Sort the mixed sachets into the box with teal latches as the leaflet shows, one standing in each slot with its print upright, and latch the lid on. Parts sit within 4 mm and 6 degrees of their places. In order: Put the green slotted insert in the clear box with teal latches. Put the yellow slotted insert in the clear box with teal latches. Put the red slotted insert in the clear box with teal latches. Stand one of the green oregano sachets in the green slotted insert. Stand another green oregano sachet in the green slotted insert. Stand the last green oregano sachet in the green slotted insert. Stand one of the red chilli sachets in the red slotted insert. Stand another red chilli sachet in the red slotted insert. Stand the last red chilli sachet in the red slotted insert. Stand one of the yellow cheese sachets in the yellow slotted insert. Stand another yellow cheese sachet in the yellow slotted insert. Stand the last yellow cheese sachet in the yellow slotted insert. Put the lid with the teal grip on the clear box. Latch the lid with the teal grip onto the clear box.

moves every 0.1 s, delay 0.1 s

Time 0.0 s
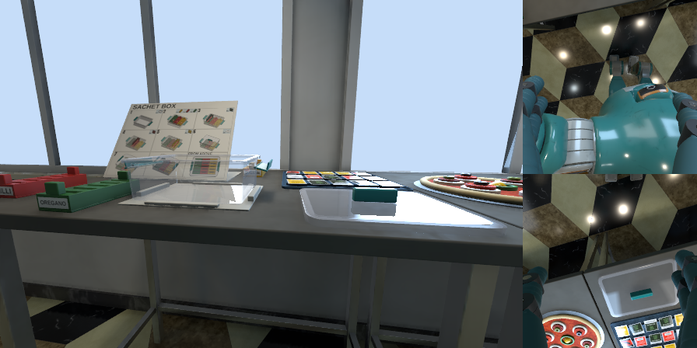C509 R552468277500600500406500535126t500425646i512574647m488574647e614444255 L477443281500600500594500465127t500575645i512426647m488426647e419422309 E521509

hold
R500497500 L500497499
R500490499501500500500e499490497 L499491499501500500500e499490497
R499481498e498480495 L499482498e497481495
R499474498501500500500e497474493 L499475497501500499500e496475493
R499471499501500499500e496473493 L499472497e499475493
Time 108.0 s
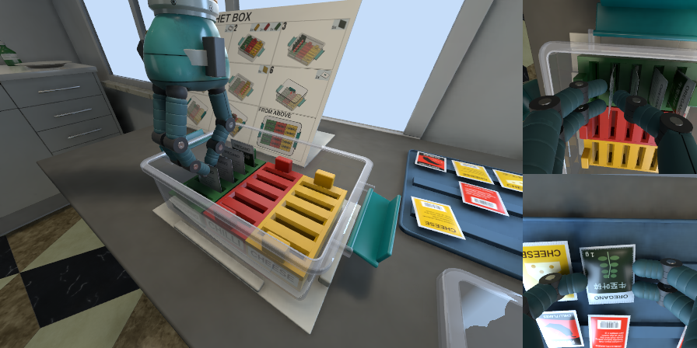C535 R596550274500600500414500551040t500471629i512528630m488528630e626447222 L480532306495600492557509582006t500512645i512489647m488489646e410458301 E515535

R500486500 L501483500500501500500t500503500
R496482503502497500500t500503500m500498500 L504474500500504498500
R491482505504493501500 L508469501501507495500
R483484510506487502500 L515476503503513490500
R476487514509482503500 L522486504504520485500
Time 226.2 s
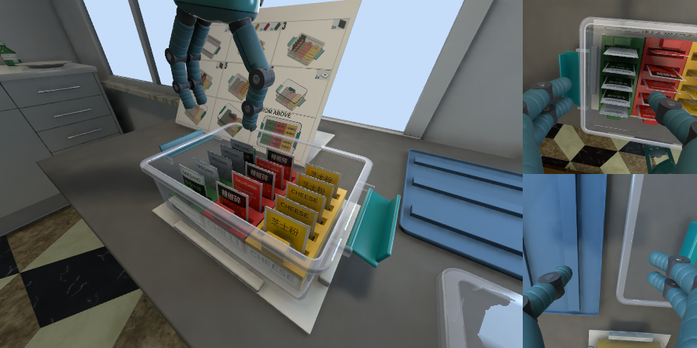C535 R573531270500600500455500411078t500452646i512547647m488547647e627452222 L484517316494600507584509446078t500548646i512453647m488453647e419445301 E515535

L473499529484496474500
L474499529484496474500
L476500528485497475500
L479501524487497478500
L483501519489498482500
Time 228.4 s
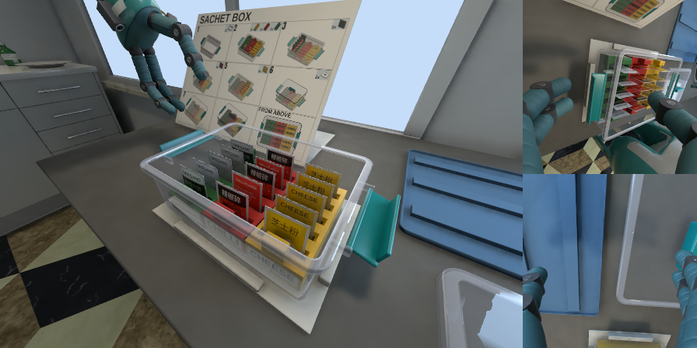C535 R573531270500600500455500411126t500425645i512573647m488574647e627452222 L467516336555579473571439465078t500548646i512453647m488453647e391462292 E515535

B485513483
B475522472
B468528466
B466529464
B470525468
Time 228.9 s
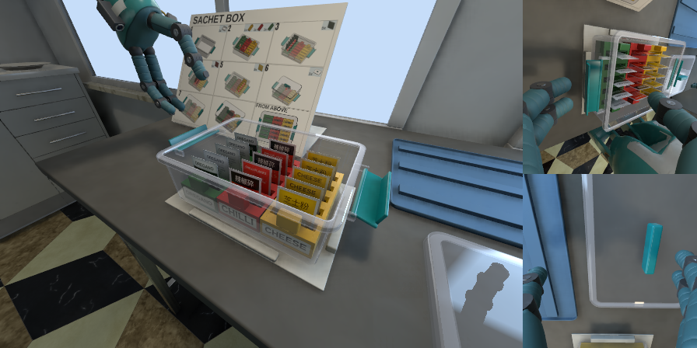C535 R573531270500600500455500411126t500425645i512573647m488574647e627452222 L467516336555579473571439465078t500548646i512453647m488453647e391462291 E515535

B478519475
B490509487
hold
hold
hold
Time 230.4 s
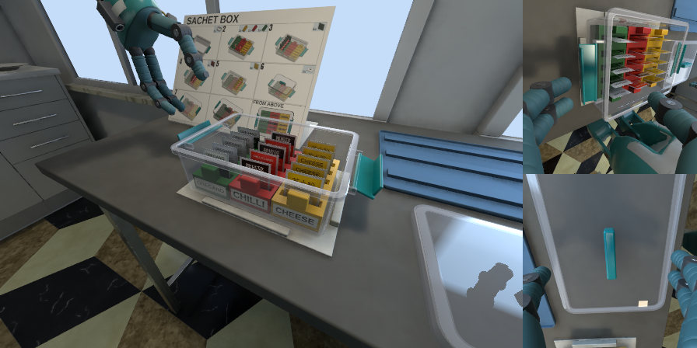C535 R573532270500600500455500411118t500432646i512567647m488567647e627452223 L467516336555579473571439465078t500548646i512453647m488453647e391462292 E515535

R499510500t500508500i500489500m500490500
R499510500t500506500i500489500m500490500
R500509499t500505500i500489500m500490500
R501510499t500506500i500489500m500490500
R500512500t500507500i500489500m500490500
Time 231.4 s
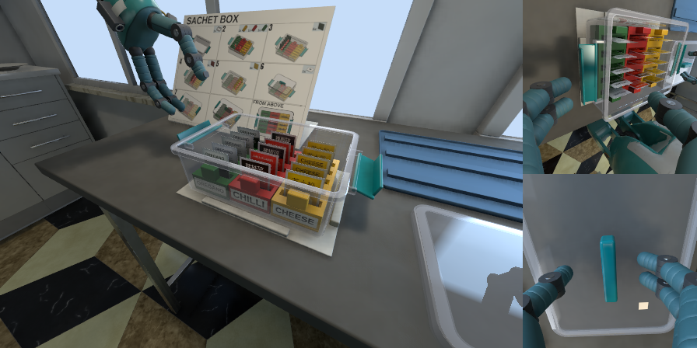C535 R573543270500600500455500411068t500453646i512536647m488539647e627458225 L467516336555579473571439465078t500548646i512453647m488453647e391462292 E515535

Rt500505499
Ri500494499m500495499
Rt500504500i500494500m500494500
Rt500505500i500495500m500494500
Rt500505500i500495500m500495500
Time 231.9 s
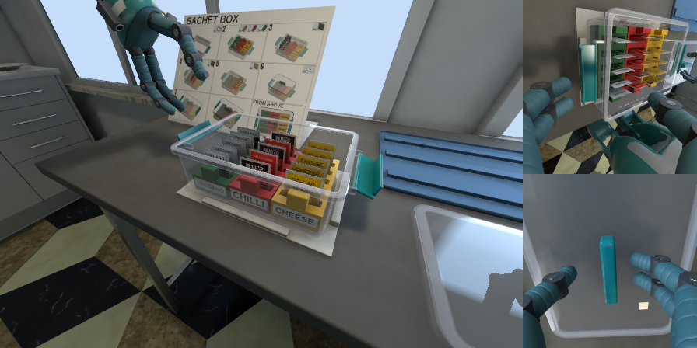C535 R573544270500600500455500411055t500458645i512528647m488531647e627459225 L467516336555579473571439465078t500548646i512453647m488453647e391462292 E515535

Rt500505500i500495500m500494500
Rt500505500i500495500m500494500
Rt500505500i500495500m500494500
Rt500505500i500495500m500494500
Rt500505500i500495500m500494500
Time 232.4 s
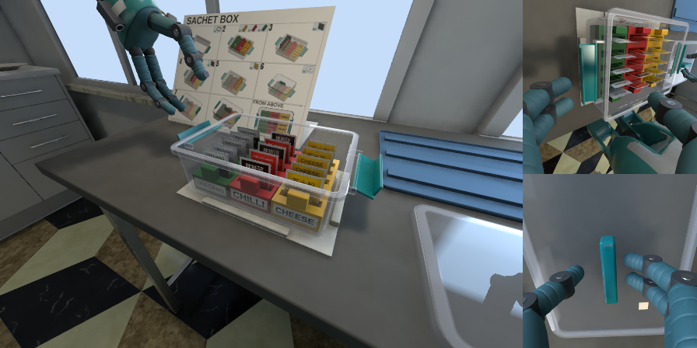C535 R573544270500600500455500411040t500465645i512521647m488523647e627459225 L467516336555579473571439465078t500548646i512453647m488453647e391462292 E515535

Rt500505500i500495500m500494500
Rt500505500i500495500m500494500
Rt500505500i500495500m500494500
Rt500505500i500495500m500494500
Rt500505500i500495500m500494500
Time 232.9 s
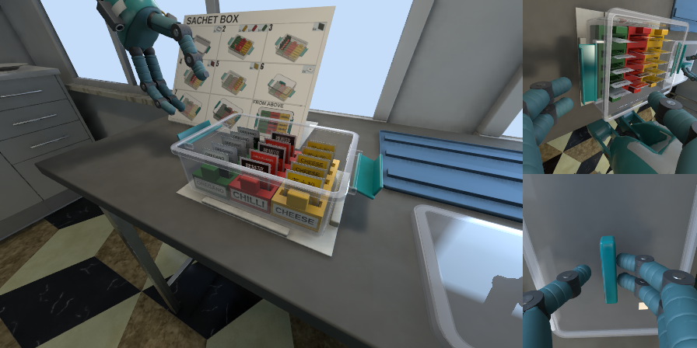C535 R573544270500600500455500411026t500472646i512514647m488515647e627459225 L467516336555579473571439465078t500548646i512453647m488453647e391462292 E515535

Rt500505500i500494500m500494500
Rt500505500i500494500m500494500
Rt500505500i500494500m500494500
Rt500505500m500496499
Rt500504499i500497498m500496498
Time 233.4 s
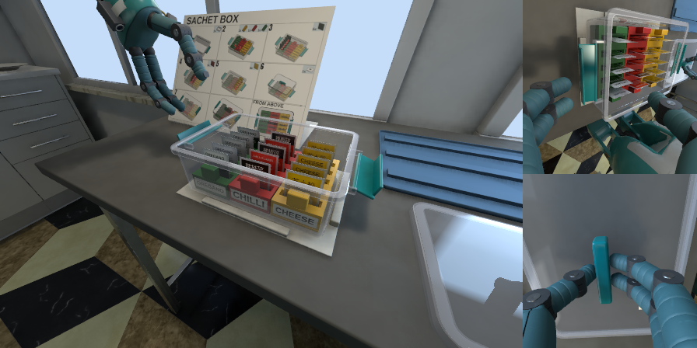C535 R573544270500600500455500411011t500479646i512507648m488507648e627459225 L467516336555579473571439465078t500548646i512453647m488453647e391462292 E515535

Rt500510496i500492496m500492496
Rt500516493i500488493m500487493
Rt500516493i500488494
Rt500516493i500487494m500486494
Rm500487494
R500499500t500516494
R500495500
R499489500
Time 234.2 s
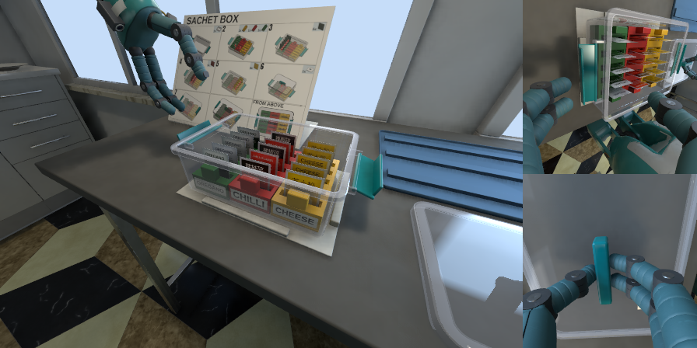C535 R573544270500600500455500411009t500480645i512506646m488506647e627459225 L467516336555579473571439465078t500548646i512453647m488453647e391462292 E515535

R499482500
R499477501
R496474503
R492471506e496485505
R486468510e492484512
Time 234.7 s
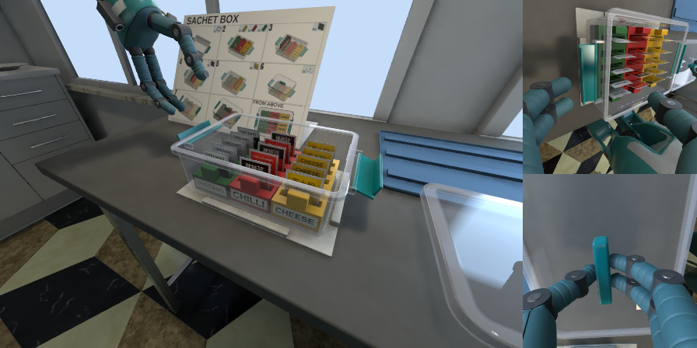C535 R572534270500600500455500411009t500480645i512506646m488506647e627454224 L467516336555579473571439465078t500548646i512453647m488453647e391462292 E515535

R479466514
R470469520500500499500
R463478525
R459486528
R458493528499500499500
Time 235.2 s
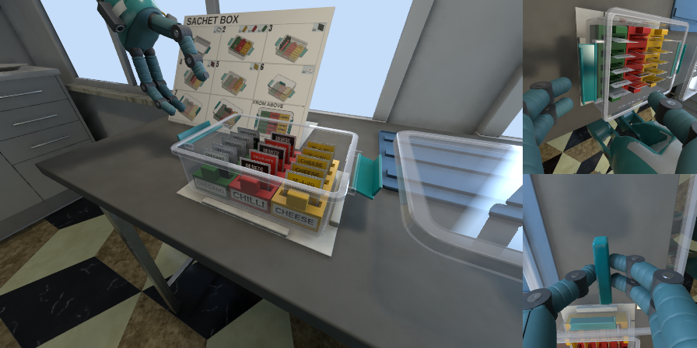C535 R559518279501600500455500411009t500480645i512506646m488506647e619448237 L467516336555579473571439465078t500548646i512453647m488453647e391463292 E515535

R457497528e464499542
R457498527e463499538
R457498528e461501535
R457500528e459503532
R457499529501500500500
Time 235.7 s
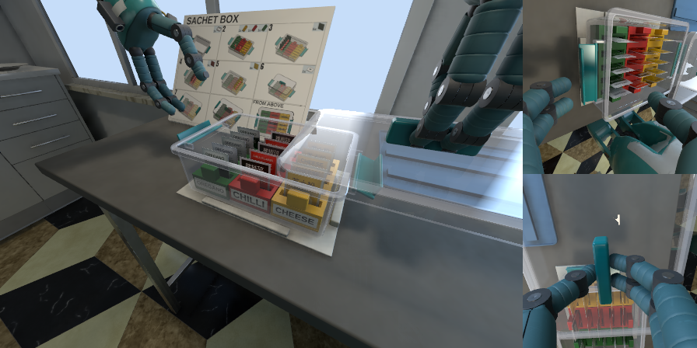C535 R536516294502600498455499411009t500480645i512506646m488506647e600448259 L467516336555579473571439465078t500548646i512453647m488453647e391462292 E515535

R457499529500500499500
R457499529
R458499528
R462499525501499500500
R467500522
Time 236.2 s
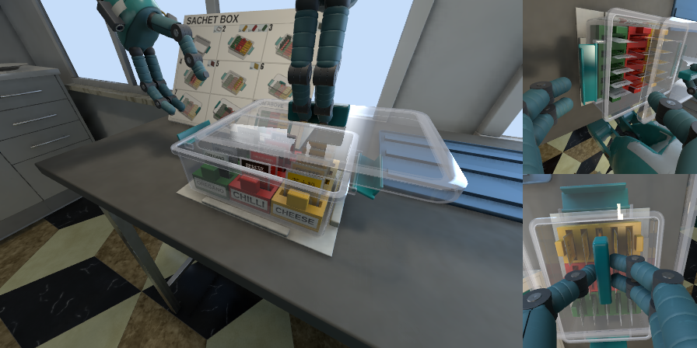C535 R513516309503600498455499411009t500480645i512506646m488506647e574450272 L467516336555579473571439465078t500548646i512453647m488453647e391462292 E515535

R475501517501500500500
R482503513
R490506508
R496508503
R500506500
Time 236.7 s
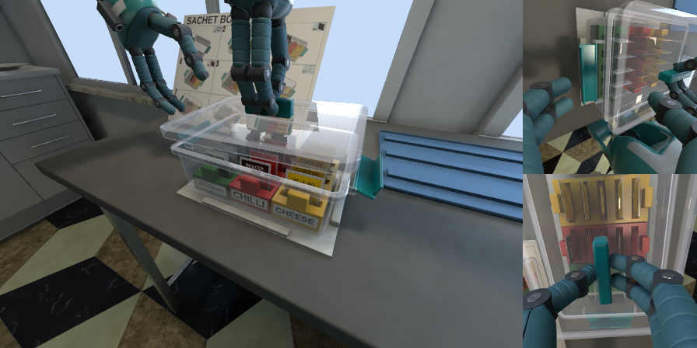C535 R501517317504600498455500410009t500480645i512506646m488506647e559452275 L467516336555579473571439465078t500548646i512453647m488453647e391462292 E515535

R500502500
hold
hold
R499501498501500499500
R499502496501499498500
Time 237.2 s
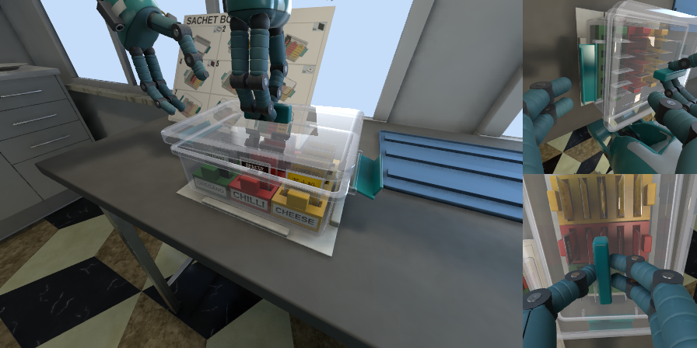C535 R500518318503600498455500410009t500480645i512506646m488506647e559453275 L467516336555579473571439465078t500548646i512453647m488453647e391462292 E515535

R499504496501499498500
R500505498
R500506499
R501505500
R501503501
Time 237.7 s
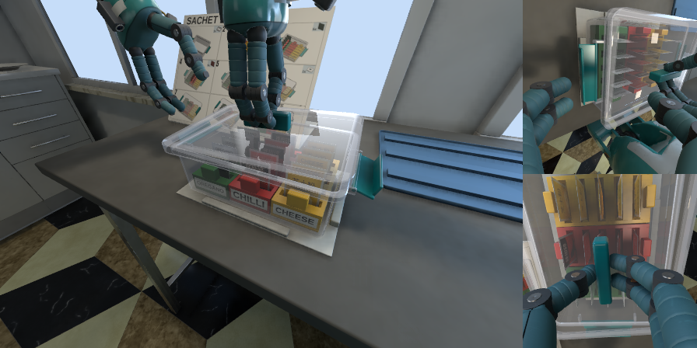C535 R500521316506600500456502410009t500480645i512506646m488506647e559454275 L467516336555579473571439465078t500548646i512453647m488453647e391462292 E515535

R502501502
R502501503
R503502503499500500500
R502504501
R502504500499500501500
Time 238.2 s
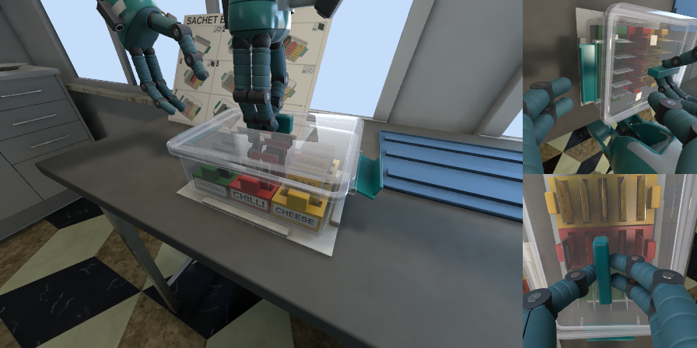C535 R501522317506600499456501410009t500480645i512506647m488506647e559455275 L467516336555579473571439465078t500548646i512453647m488453647e391462292 E515535

R502502500
R503501499500500501500
R503500498500500501500
R503500499500500501500
R502501499501500501500
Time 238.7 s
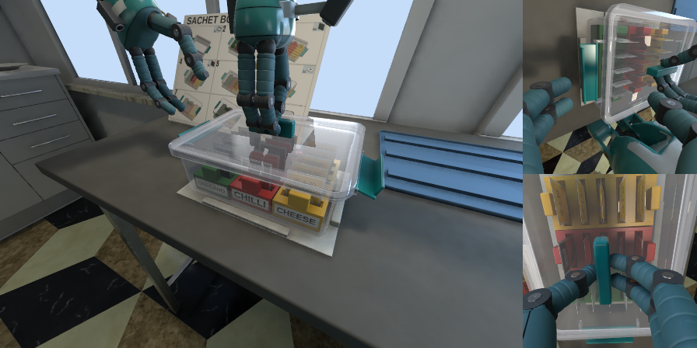C535 R502523317504600498456500410009t500480645i512506647m488506647e560456275 L467516336555579473571439465078t500548646i512453647m488453647e391462292 E515535

R502502499501500501500
R502503500501500501500
R501504500501500502500
R500505500
R500504500500500501500t500512496i500490496m500490496
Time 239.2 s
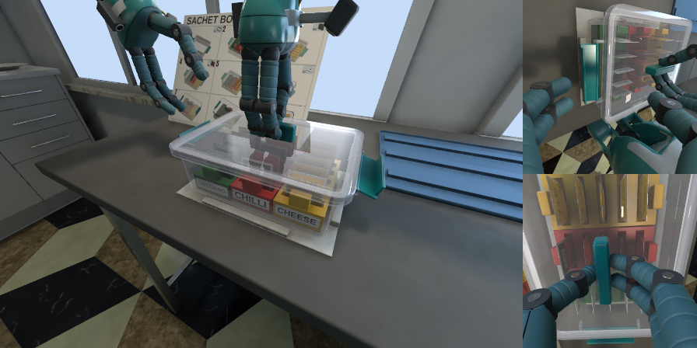C535 R502525317501600500456500410009t500480645i512506647m488506647e563457275 L467516336555579473571439465078t500548646i512453647m488453647e391462292 E515535

R500503500t500504499i500497499m500497499
Rt500499500i500501500m500501500
Rt500498500i500502500m500502500
R500503500t500497500i500503500m500503500
Rt500496500i500504500m500504500
